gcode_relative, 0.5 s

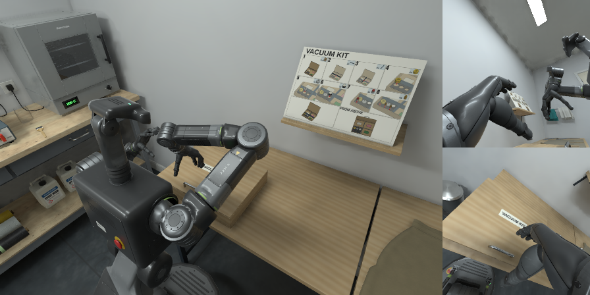R 298 23 218, -21 3 -98, 97 -10 -21, 96, tips 15 -12 123, 21 104 125, 4 106 125, -12 106 121, -27 102 103. L 344 294 211, 1 -100 0, -31 0 -95, 96, tips 15 12 123, 21 -103 125, 4 -106 126, -12 -105 122, -27 -101 104. Base. Camera -216 -576 903, 63 49 -60, 58 -81 -6

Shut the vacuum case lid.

T1 G91 G1 X-1.1 Y0.2 Z21.0 A0.5 B2.0 C-1.5 S96.0
T2 G91 G1 X-5.6 Y2.2 Z14.4
T2 M100 (index) 0.0 -1.4 -1.1
